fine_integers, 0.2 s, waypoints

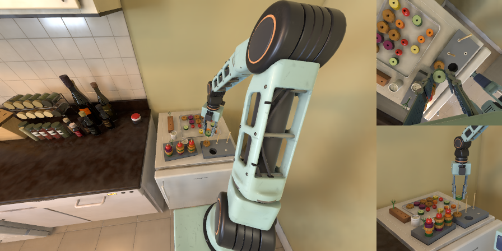R 477 -53 160, 0 0 -100, -61 -79 0, 36. Base. Camera 0 125 718, 69 -8 -72, -12 -99 0
47731,-5346,16008,29721,-10155,44,3613,0,0,0

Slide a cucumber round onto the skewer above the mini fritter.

47731,-5346,14308,29719,-10159,65,3159,-19,-25,0
